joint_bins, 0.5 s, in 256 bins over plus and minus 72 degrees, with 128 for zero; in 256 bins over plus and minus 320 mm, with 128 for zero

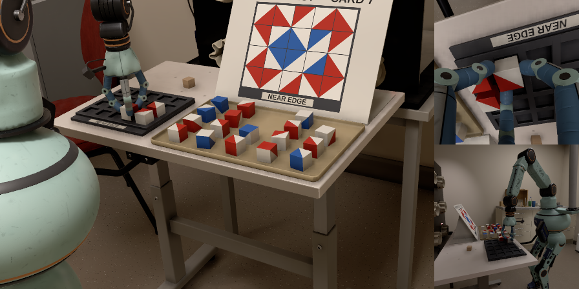R joints -20 44 108 -8 21 -17, 418 167 770, 0 0 -100, 71 70 0, 35, tips 0 -25 147, 22 13 147, -22 13 147. Torso joints 281. Base. Camera -538 -780 1312, 72 52 -45, 55 -83 -9

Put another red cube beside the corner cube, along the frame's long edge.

128 130 127 128 127 129 36 128 128 128 128 128 128 128 128 128 128 128 128 128
